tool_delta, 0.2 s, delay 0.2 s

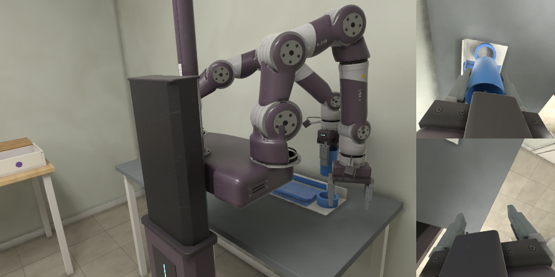R 383 449 760, 0 100 0, 95 0 -30, 86. L 419 408 996, 0 100 -1, -77 0 -64, 57. Base. Camera 593, -2 28 96, 100 7 0

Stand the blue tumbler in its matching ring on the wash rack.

R499501500 L501500500500500500491 B500500500
